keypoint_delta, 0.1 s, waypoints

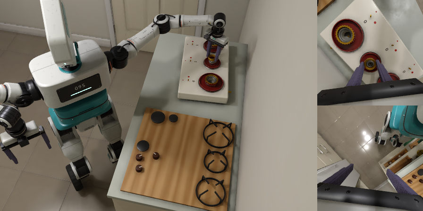R -515 1169 636, 0 100 0, 87 0 50, 128. L 317 1315 1347, -1 100 -1, -78 0 63, 45. Base. Camera 1452, 0 80 60, 100 0 0

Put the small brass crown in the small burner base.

R499500500 L507514511509501497497501507 B500500500
